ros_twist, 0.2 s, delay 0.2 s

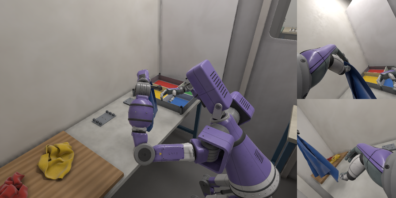R 534 -146 1040, -11 93 -35, 97 18 18, 49, tips 15 15 124, 21 78 125, 4 79 125, -13 79 122. L 527 83 1289, 35 -66 -67, -55 43 -72, 0, tips 17 -42 123, 21 -55 125, 4 -47 126, -13 -47 122. Base. Camera -76 853 1760, 52 -67 -52, -80 -60 -2

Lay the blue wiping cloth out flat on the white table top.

right_twist: {linear: {x: -0.005, y: 0.124, z: 0.011}, angular: {x: 0.09, y: 0.25, z: 0.00}}
right_gripper: {position: 0.037}
right_thumb: {thumb_x: 0.005, thumb_y: 0.043, thumb_z: -0.005}
right_index: {index_x: 0.000, index_y: -0.024, index_z: -0.005}
right_middle: {middle_x: 0.000, middle_y: -0.009, middle_z: -0.005}
right_ring: {ring_x: 0.000, ring_y: -0.009, ring_z: 0.000}
left_twist: {linear: {x: 0.000, y: 0.000, z: 0.000}, angular: {x: 0.00, y: 0.00, z: 0.00}}
left_gripper: {position: 0.000}
left_thumb: {thumb_x: 0.000, thumb_y: 0.000, thumb_z: 0.000}
left_index: {index_x: 0.000, index_y: 0.000, index_z: 0.000}
left_middle: {middle_x: 0.000, middle_y: 0.000, middle_z: 0.000}
left_ring: {ring_x: 0.000, ring_y: 0.000, ring_z: 0.000}
cmd_vel: {linear: {x: 0.000, y: 0.000}, angular: {z: 0.00}}
